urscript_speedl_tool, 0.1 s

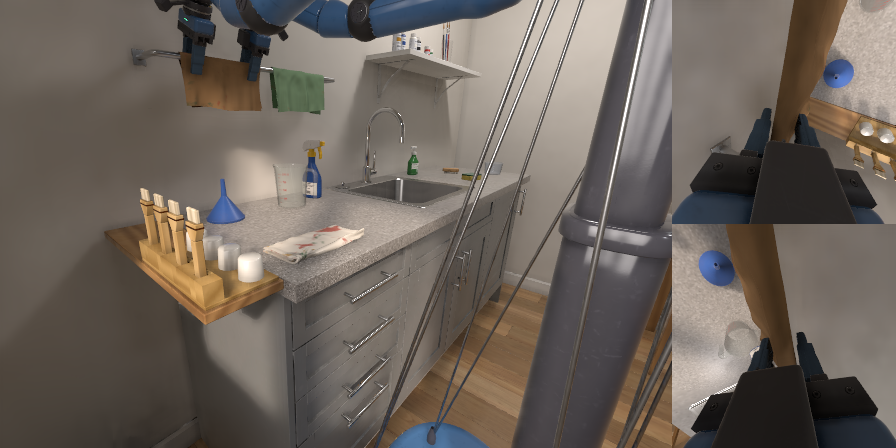R -275 -142 1072, -33 90 29, -67 -44 60, 36. L -391 -143 941, -33 90 29, 67 44 -60, 36. Base. Camera 1199, 0 31 95, 100 -1 0

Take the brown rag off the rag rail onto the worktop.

speedl(in_tool([0.000, 0.000, 0.000, 0.00, 0.00, 0.00]), a=5) # right
rq_move(164) # right
speedl(in_tool([0.000, 0.000, 0.000, 0.00, 0.00, 0.00]), a=5) # left
rq_move(163) # left
set_base([0.000, 0.000, 0.00])
